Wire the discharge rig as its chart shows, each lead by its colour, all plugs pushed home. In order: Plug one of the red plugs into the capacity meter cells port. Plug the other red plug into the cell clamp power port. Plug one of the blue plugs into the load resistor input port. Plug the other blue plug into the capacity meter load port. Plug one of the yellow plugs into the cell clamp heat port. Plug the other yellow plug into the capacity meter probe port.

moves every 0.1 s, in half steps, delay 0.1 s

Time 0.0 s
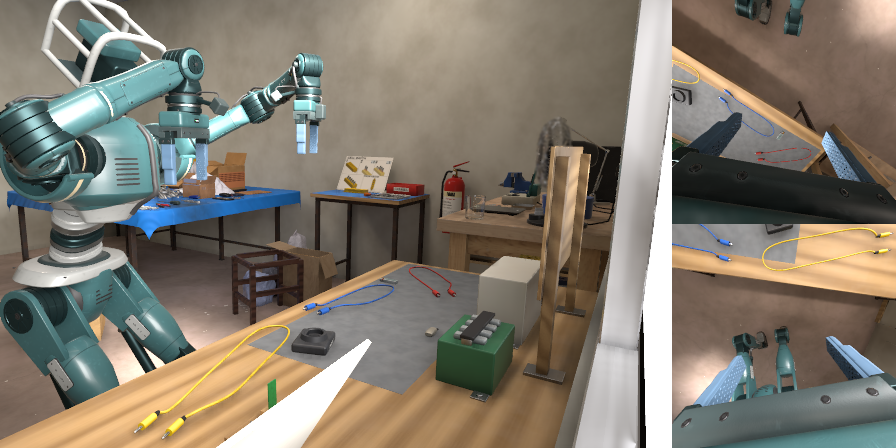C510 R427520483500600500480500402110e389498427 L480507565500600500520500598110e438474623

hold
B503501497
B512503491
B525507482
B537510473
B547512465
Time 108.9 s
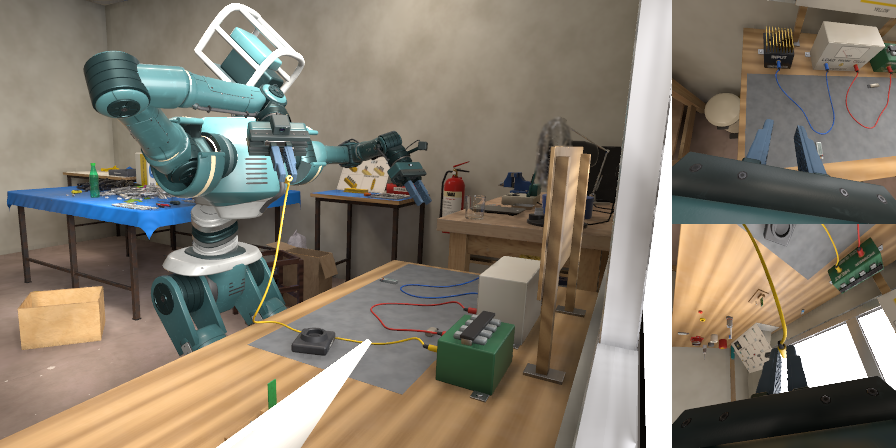C510 R480515461528563428593500536009e414476447 L563541587544577453427500431030e511510681

R565492566500476500500
R565498561500478500500
R569508560503478501500
R572516563503478503500e568488531
R574522561505478503500
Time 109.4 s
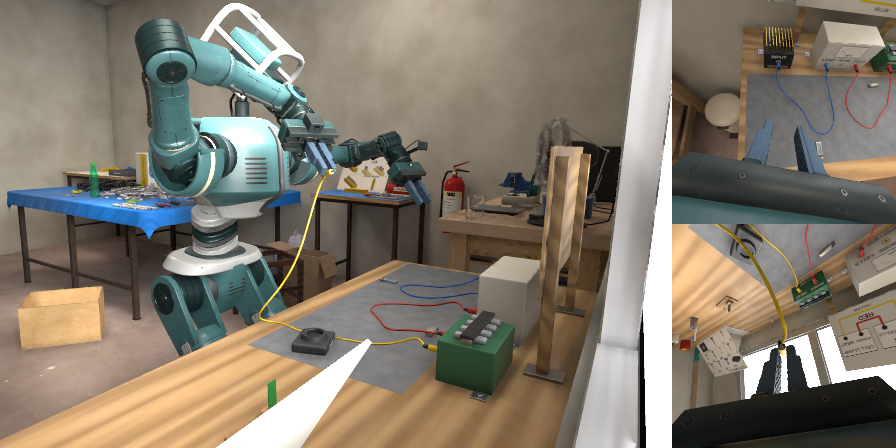C510 R498514479542563435584501555009e430464456 L563541587544577453427500431030e511510681

R576528560505480503500
R575534558505480503500
R576536556505478503500
R576538547505478503500
R573542540505480503500
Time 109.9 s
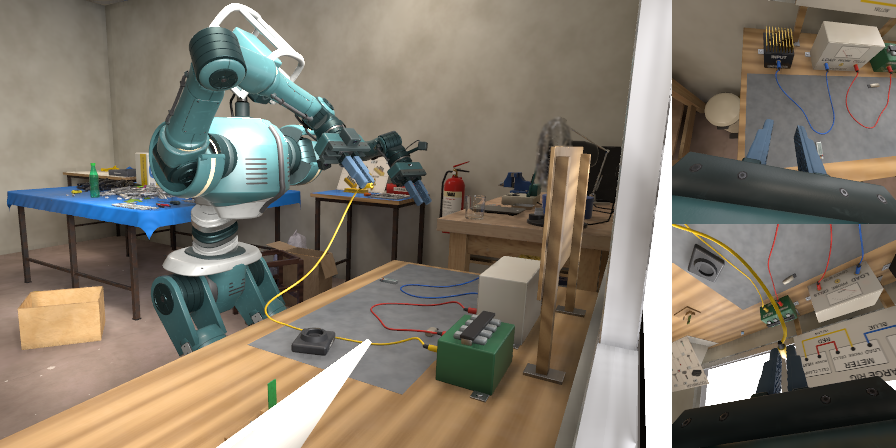C510 R518521495551567446572501569009e449465465 L563541587544577453427500431030e511510681

R568546531506484505500
R564548524506488505500
R562556518506490506500
R562564516506492506500
R561570514506494506500
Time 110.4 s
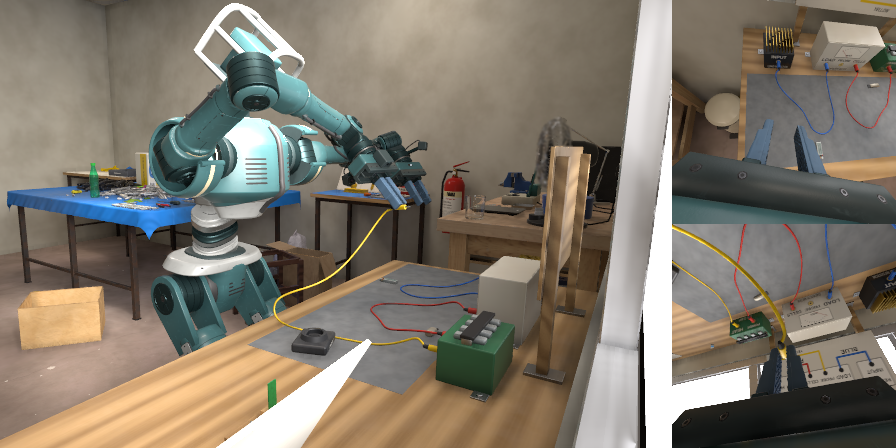C510 R537534504554572457562500578009e463474470 L563541587544577453427500431030e511510681

R561572514506494506500
R558576511504492507500
R556576505504492507500
R556576499506494506500
R556576493506494506500
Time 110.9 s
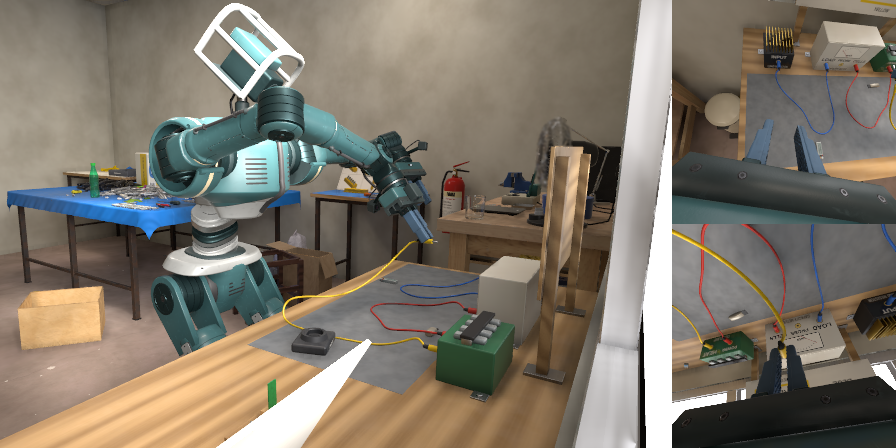C510 R553554508551578464557501582009e475488476 L563541587544577453427500431030e511510681

R555576489504494505500e527552525
R554574485503496503500
R554574479
R552572473501498502500
R545556471
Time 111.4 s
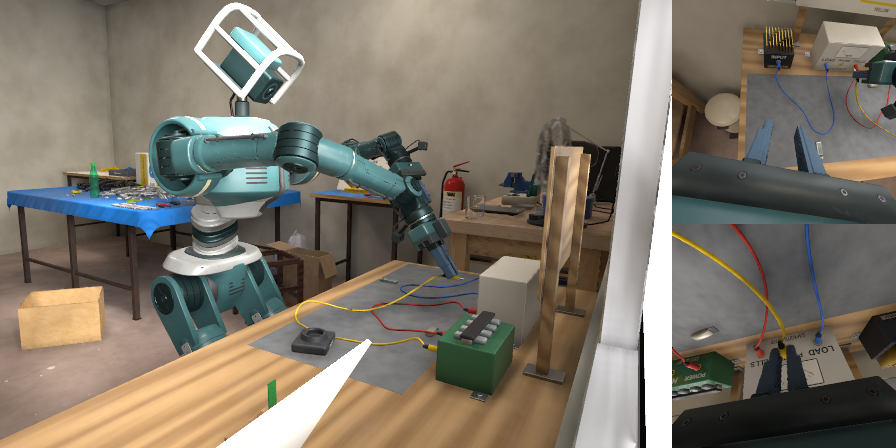C510 R568574505549582469554500584009e482504483 L563541587544577453427500431030e511510681

R538540473500500500500
R528524481
R517512488
R510504491
hold
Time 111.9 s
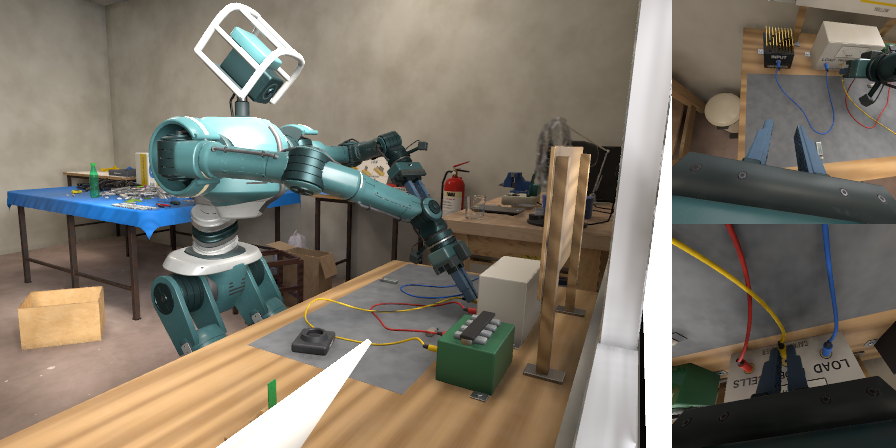C510 R577583500548582470553500585009e485514490 L563541587544577453427500431030e511510681

hold
hold
hold
R501502497
R503502497
hold
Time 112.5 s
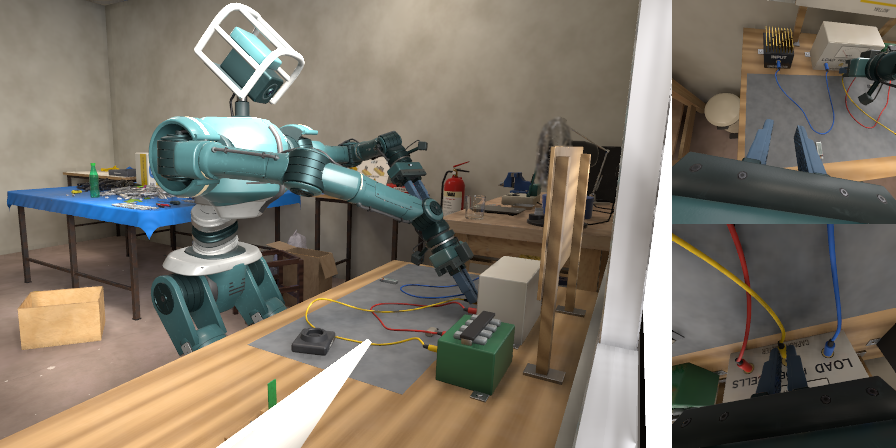C510 R578584499548582470553500585009e485514490 L563541587544577453427500431030e511510681

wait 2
R501500497
R503500497
R505500496
R507500496
R505500496
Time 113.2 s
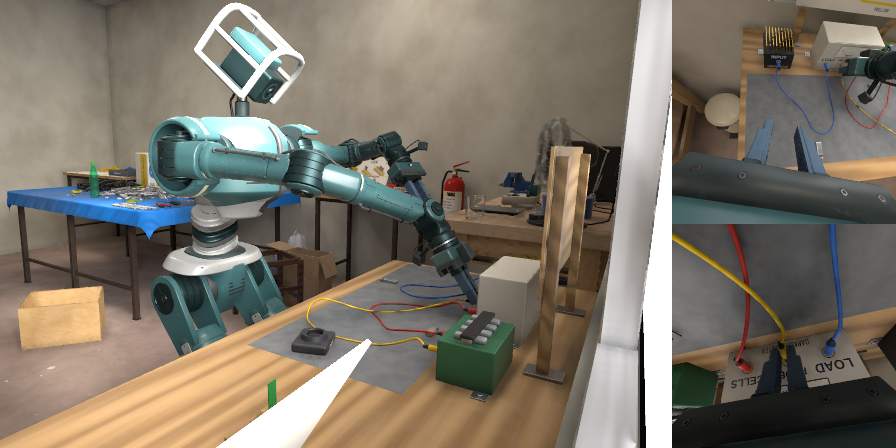C510 R578584499548582470553500585009e485515491 L563541587544577453427500431030e511510681

R507500496
hold
hold
R505502494
R503504495
R505504496
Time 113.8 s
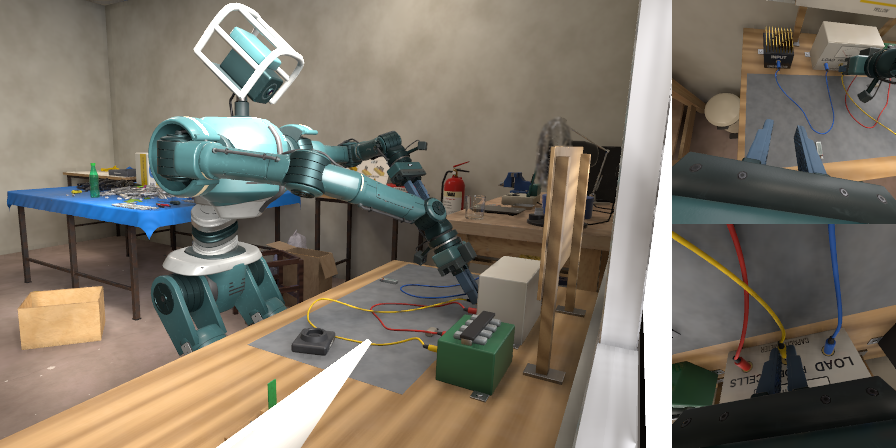C510 R579584499548582470553500585009e485515491 L563541587544577453427500431030e511510681

R505502496
R505500496
hold
hold
R503502497498500501500
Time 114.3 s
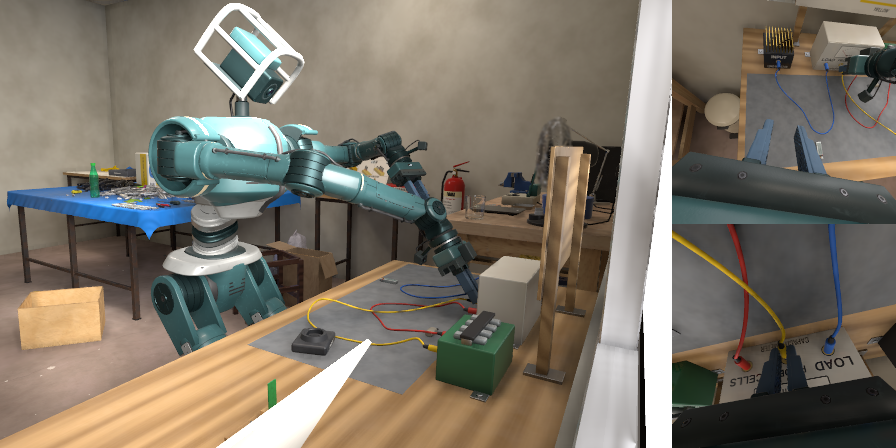C510 R579583499548582470553500585009e485515491 L563541587544577453427500431030e511510681

R503500497
hold
R505500496
R506500494500500500500
R508502493
